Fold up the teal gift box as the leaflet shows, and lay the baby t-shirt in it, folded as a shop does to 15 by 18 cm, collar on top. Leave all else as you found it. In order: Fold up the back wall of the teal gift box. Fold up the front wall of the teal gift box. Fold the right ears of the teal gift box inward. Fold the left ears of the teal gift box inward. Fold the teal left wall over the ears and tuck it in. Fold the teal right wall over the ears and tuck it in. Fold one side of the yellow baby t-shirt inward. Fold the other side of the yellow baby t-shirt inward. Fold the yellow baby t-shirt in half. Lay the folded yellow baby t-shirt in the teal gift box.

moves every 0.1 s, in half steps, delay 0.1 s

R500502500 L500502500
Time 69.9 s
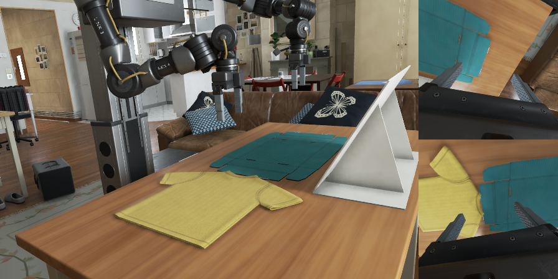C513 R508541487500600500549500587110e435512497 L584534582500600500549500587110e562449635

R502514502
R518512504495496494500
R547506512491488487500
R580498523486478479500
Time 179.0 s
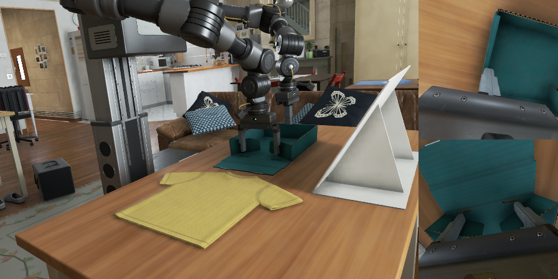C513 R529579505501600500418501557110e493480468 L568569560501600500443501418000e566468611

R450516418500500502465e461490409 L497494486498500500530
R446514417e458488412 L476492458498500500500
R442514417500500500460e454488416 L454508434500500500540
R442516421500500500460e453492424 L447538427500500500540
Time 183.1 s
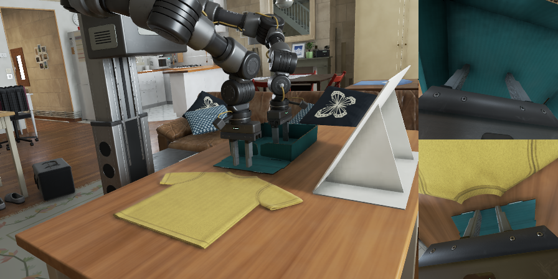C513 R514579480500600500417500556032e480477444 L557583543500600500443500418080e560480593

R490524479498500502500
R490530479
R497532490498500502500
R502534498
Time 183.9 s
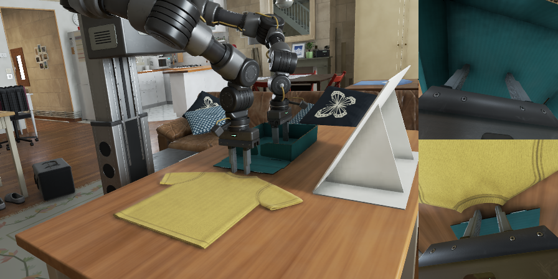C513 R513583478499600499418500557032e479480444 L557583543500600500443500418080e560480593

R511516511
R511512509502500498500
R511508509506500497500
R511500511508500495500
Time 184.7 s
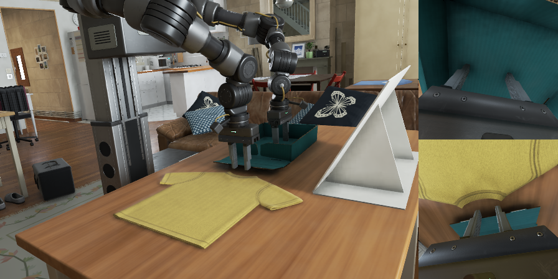C513 R513579478503600504418500557032e476478440 L557583543500600500443500418080e560480593

R518490522519500488500
R516498521
hold
hold
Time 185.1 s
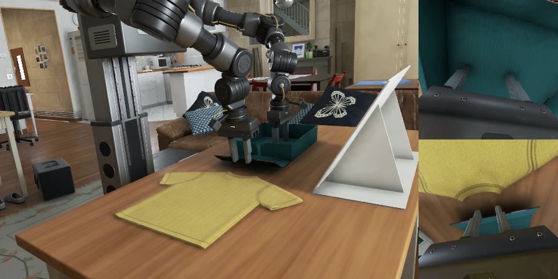C513 R514575480508599511417500557032e473476436 L557583543500600500443500418080e560480593

R511518513504500498500
hold
hold
hold
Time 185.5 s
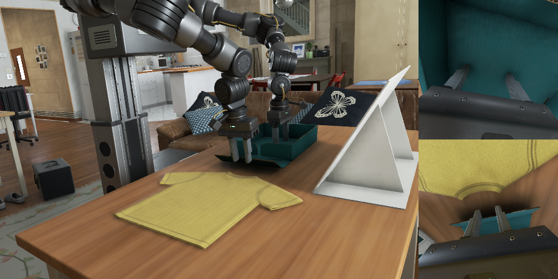C513 R515575480509599511417501556032e473476436 L557583543500600500443500418080e560480593

R509516509
R511514511
R516504519506500497500
R521494526
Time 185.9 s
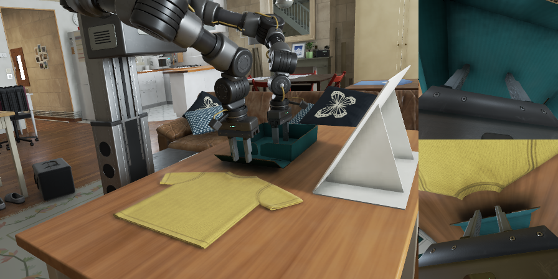C513 R515574481509599512417501556032e473475436 L557583543500600500443500418080e560480593

R523490530
R523492530
R523496530500500500500
R523500528498500502500
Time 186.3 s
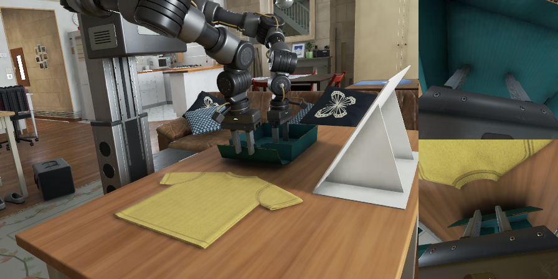C513 R518570486510599513418501557032e476473438 L557583543500600500443500418080e560480593

R523506530496500504500
R523510526494500505500
R516514519
R511516507498502502500
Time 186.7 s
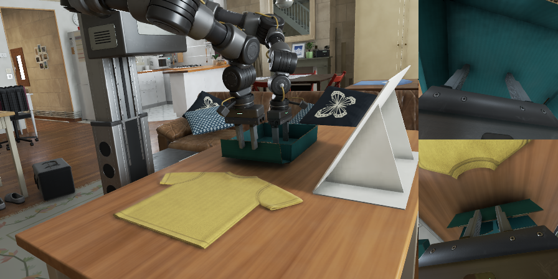C513 R521568490507599510417500556032e481473443 L557583543500600500443500418080e560480593

R506516501
hold
hold
hold
R513504513
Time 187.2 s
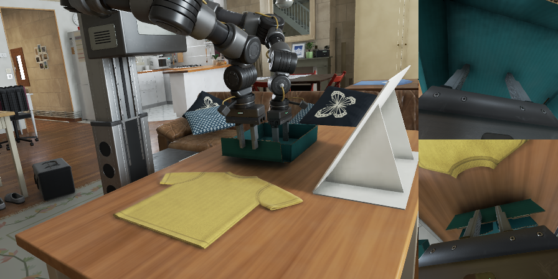C513 R521568490507599510418500557032e481473444 L557583543500600500443500418080e560480593

R522492522
R529486531
R529488535
R528492540e527482532
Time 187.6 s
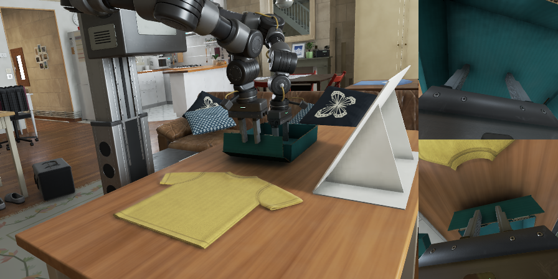C513 R524564495507599510418500557032e484470447 L557583543500600500443500418080e560480593

R524496542
R524502544
R522508546
R524516546
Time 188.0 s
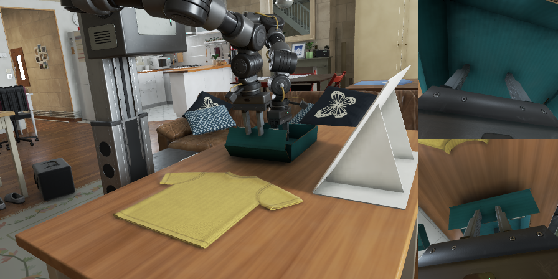C513 R528560503507599510418500557032e489468454 L557583543500600500443500418080e560480593

R522522544
R520526540
R515526533500496500500
R510524517500484498500
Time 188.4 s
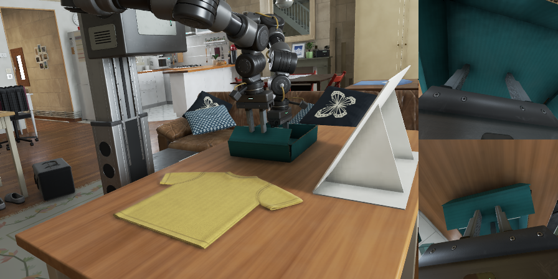C513 R532562511507599510418500557032e493470461 L557583543500600500443500418080e560480593

R506522501500470496500
R503522492499460494500
R503520488499458494500
R503520488499456494500e499486490
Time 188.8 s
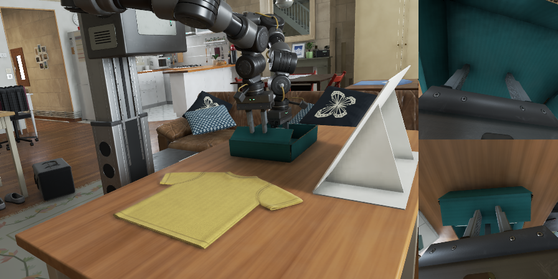C513 R532562511508599511407504536032e493469460 L557583543500600500443500418080e560480593

R505520487498458496505e502484496
R503522488498458496500e502486496
R503522490497458494500
R503522488499458494500
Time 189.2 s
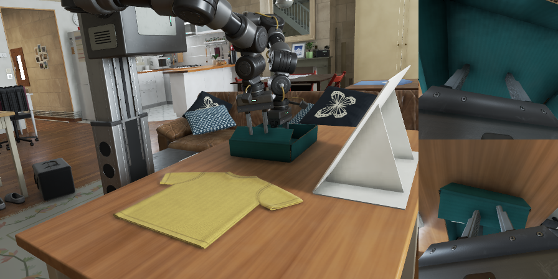C513 R532563509509599512401508508037e493466459 L557583543501600500443500418080e560480593

R503522488499458494503
R503520488497458494500
R505520489497458494504
R505520489497458494500
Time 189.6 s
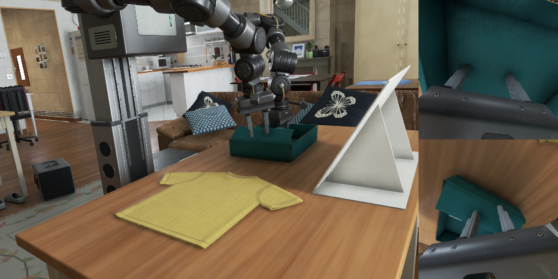C513 R531563507510599514403513480044e492464457 L557583543500600500443500418080e560480593

R505522487497458494503
R505522487497458494500
R507522487497460494500e502484500
R509520487497460494500
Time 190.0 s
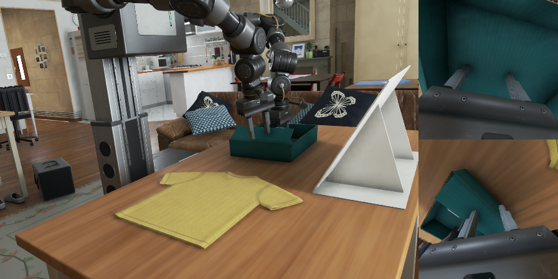C513 R532564505511598515413517454048e492462456 L557583543500600500443500418080e560480593

R511520489495458492500
R513520491495458492500
R513520491497458492505
R515520493497458494500
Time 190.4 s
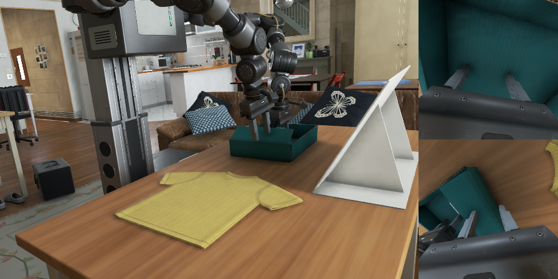C513 R533564503512598517430520431048e492460456 L557583543500600500443500418080e560480593

R515522493499462492500
R510528501507474487500
R505532508519490484495e465540451
R501530508517498488500e468540457
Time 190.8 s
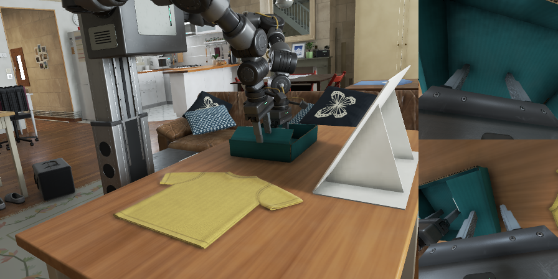C513 R535565503516596523446528421053e490462452 L557583543500600500443500418080e560480593

Re482524478
hold
hold
hold
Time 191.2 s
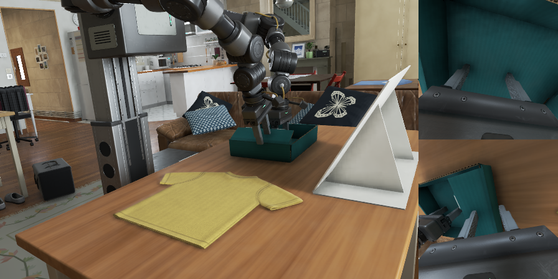C513 R535566504519594527447533422047e487464449 L557583543500600500443500418080e560480593

hold
R503526506510500495500
R505532512517500490503
R505534516515500493500
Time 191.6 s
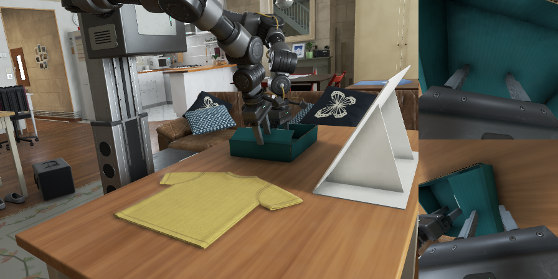C513 R535567505523592532448539424047e485467447 L557583543500600500443500418080e560480593

R504534518506500497497
R504536520498500502500
R504540518495500507492
R499542512489500509500
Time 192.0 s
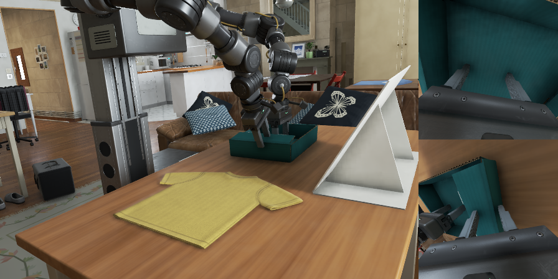C513 R535570508523591533448541425042e485470448 L557583543500600500443500418080e560480593

R497544508485500511497
R495544507481500514500
R495546507479500516495
R494542505477502516500
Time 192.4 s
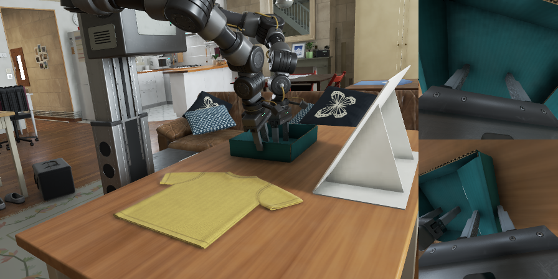C513 R534574508516596522446528421037e490470457 L557583543500600500443500418080e560480593

R496542504477502516490
R496542502479502516490
R499542506481500516500e520524564
R498546504481500516500e512536559
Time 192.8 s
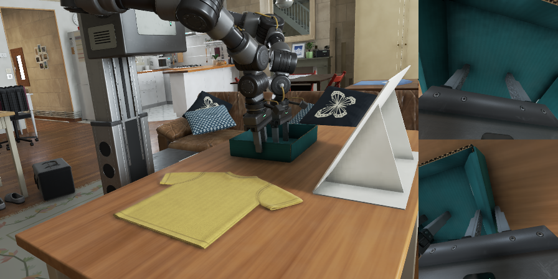C513 R533577508506599508444510418028e495471468 L557583543501600500443500418080e560480593

R498548504483500514500e507538558
R498542502489502509500e504530540
R500536502e498524518
hold
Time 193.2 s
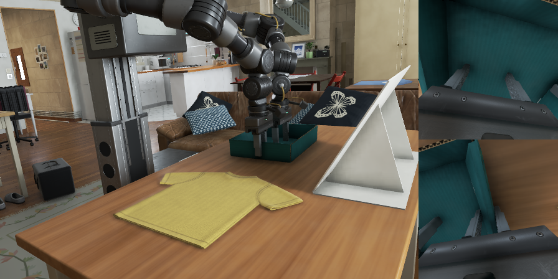C513 R532580508500600500444500417028e497475475 L557583543501600500443500418080e560480593

R502526502
hold
hold
R500522498500500500490
R500520496500500500490
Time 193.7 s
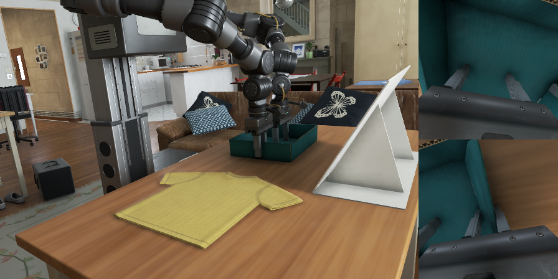C513 R532581508500600500443500417028e496477475 L557583543501600500443500418080e560480593

R497518494500502502490
R495520492500502502490
R495520492498500504490
R495520490496500504490
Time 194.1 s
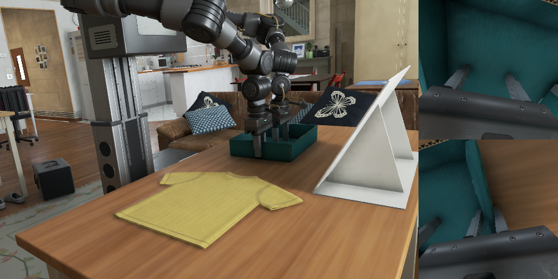C513 R532581507502600502443503418022e496476472 L557583543500600500443500418080e560480593

R495520490496500504490
R495522490496502504490
R497522492496502504491
R497522492496502504492
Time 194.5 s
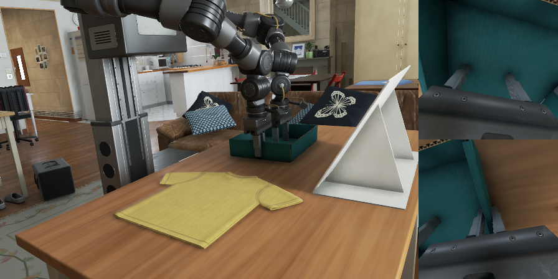C513 R531580507502600502444503417015e495476471 L557583543500600500443500418080e560480593

R497524494496500504493
R497524494496500504493
R500522496496500504495
R500522498498502502495
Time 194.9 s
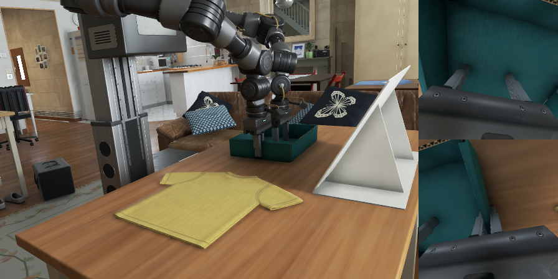C513 R531580506501600501444501417009e495476472 L557583543501600500443500418080e560480593

hold
hold
hold
R502526500500502502508
R502528500500502502490
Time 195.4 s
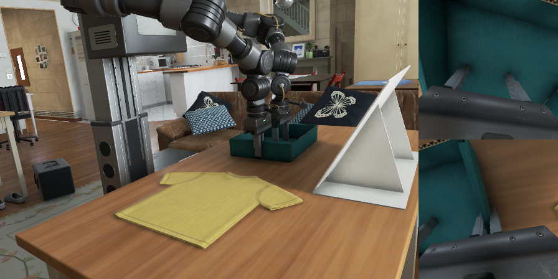C513 R531580506501600500444500417008e496476473 L557583543501600500443500418080e560480593

R502530500
R502532500500502502515
R502530500500502502512
R502526498502502502514
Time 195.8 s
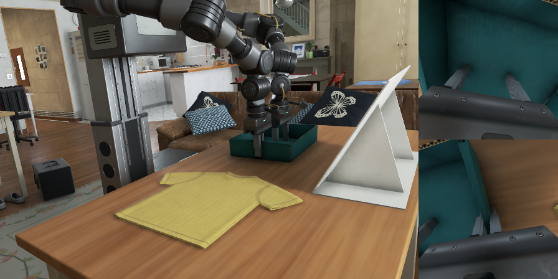C513 R531582506500600500443500418022e496477473 L557583543501600500443500418080e560480593

R506502497
R504484498500500500500
R504466500
R504452500
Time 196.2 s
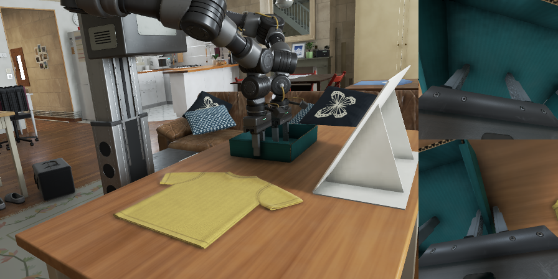C513 R531577506500600500443500418022e496474471 L557583543500600500443500418080e560480593

R504450498
R504458500
R504482500
hold
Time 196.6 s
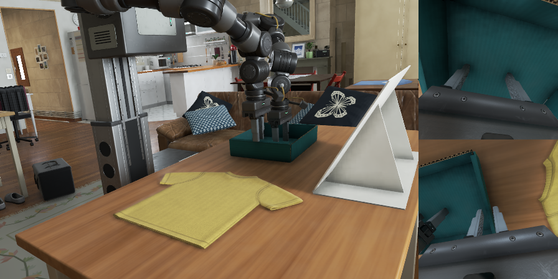C513 R531565506501600500443500418022e497466468 L557583543500600500443500418080e560480593

hold
hold
R506520501500500500484
R507522505500500500478
R507524505
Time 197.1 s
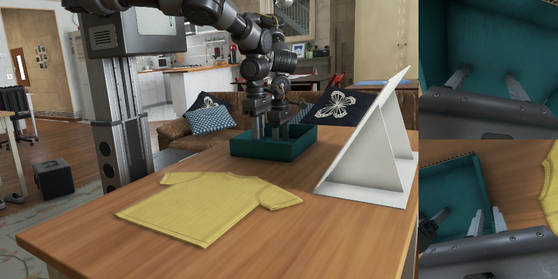C513 R531566507501600500443500418018e497466468 L557583543500600500443500418080e560480593

R506526503
R506528499
R504530500
R504532498
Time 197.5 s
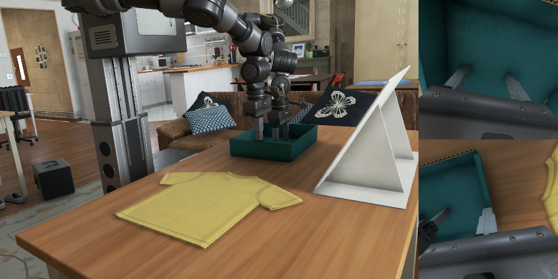C513 R531568507500600500443500418000e497468469 L557583543500600500443500418080e560480593

R504532500
R504538500
R504544500
hold
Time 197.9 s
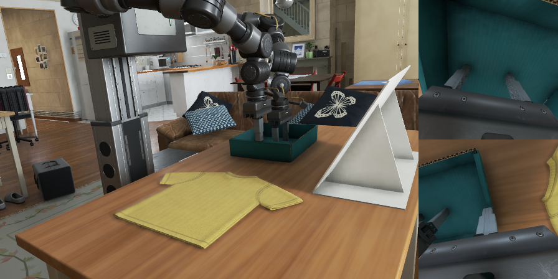C513 R531568507501600500443500418000e497468470 L557583543501600500443500418080e560480593

R504542498
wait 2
R504544498
R504548498
R504550498
R504552498
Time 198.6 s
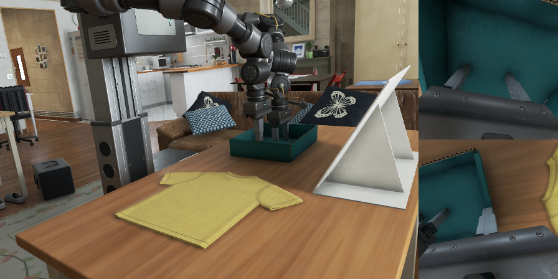C513 R532568507501600499443500418000e497468470 L557583543501600499443500418080e560480593

hold
hold
R504540498
R504528500
R504520502
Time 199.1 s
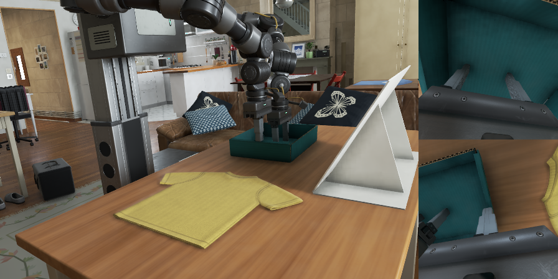C513 R531568507500600499443500418000e497468470 L557583543501600500443500418080e560480593

R506514503
R507514505
R509516507
R509522505
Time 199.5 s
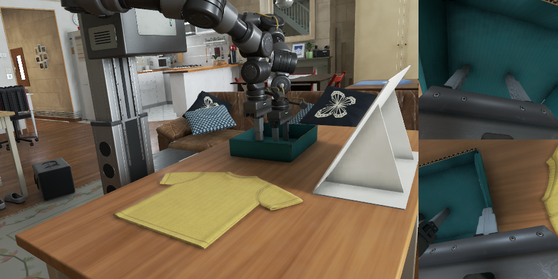C513 R532567508500600499443500418000e497468470 L557583543500600500443500418080e560480593

R506526503
R506530501
R506534499
R506538499
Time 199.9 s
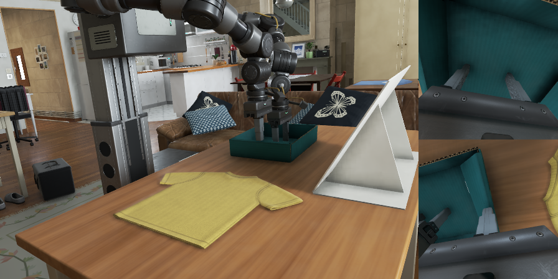C513 R532568508500600499443500418000e497468471 L557583543501600500443500418080e560480593

R504538498
R504536498
R504538498
hold
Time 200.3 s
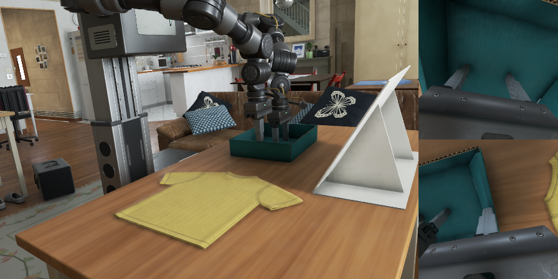C513 R532569508500600499443500418000e497469471 L557583543501600500443500418080e560480593

hold
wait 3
R504526498502500500514
R504514498502500500530
R504508498506500497500
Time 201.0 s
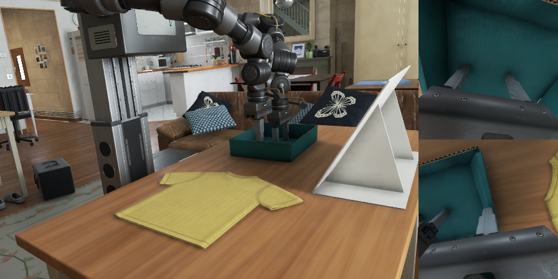C513 R532568509501600500443500418006e497468471 L557583543501600500443500418080e560480593

R499506494512500495531e491486463
R502506496517500490500
R502508496521500488504
R502518496523500486500
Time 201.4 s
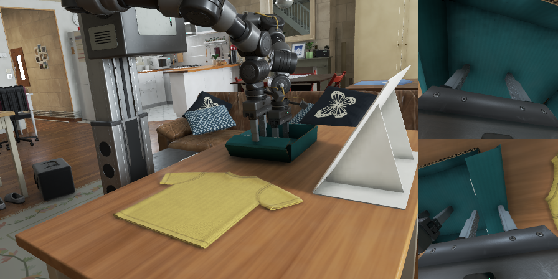C513 R532566508505600507444509418046e494467462 L557583543500600500443500418080e560480593

R502524496525500484500
R504522498517500488500
hold
hold
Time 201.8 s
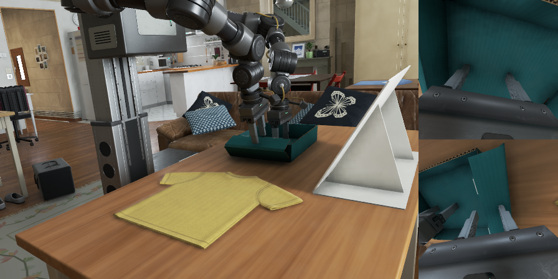C513 R532567508514597520445524420046e489469453 L557583543500600500443500418080e560480593

R497504490504500500510
R488494475508500495513
R478498456515500491500
R473516450521500488500
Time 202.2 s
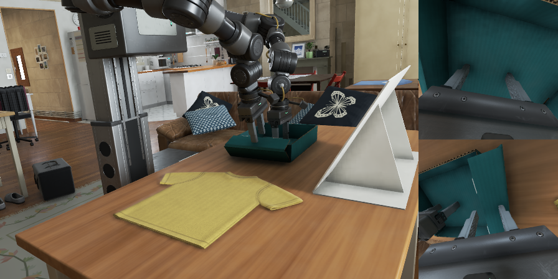C513 R530564505516596523446528421058e484468445 L557583543500600500443500418080e560480593

R479540464521500488500
R493554485517500490496
R511546513
R525528530504500498491
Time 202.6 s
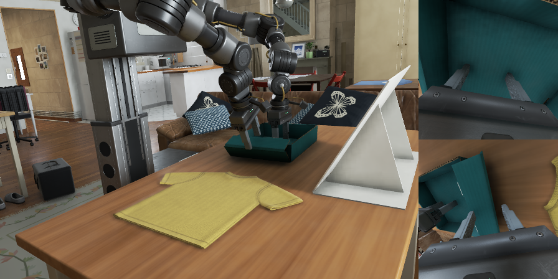C513 R526568499524591534448541425056e474475437 L557583543500600500443500418080e560480593

R532514539
R530512537500500500494
R529516533
R525526526
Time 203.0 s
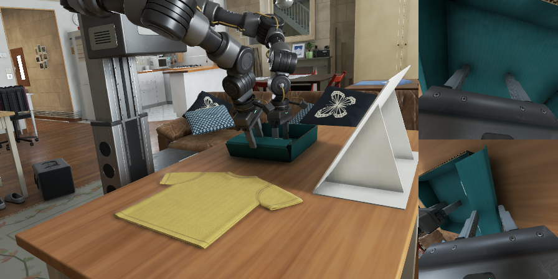C513 R530567506524591534449542425044e479475442 L557583543501600500443500418080e560480593

R518530516
hold
hold
hold
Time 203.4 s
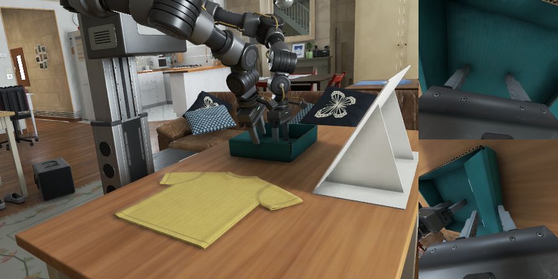C513 R532566509524591535449542425043e481475444 L557583543501600500443500418080e560480593

R504528496500500500505
R503526494
R504530496
R506538497498500500500
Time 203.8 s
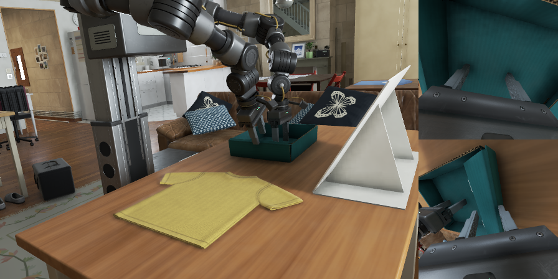C513 R532566508523591534449542425048e480475444 L557583543501600500443500418080e560480593

R510546501494500503500
R514552503490500505496
R514560503489500507500
R514568501485502509493
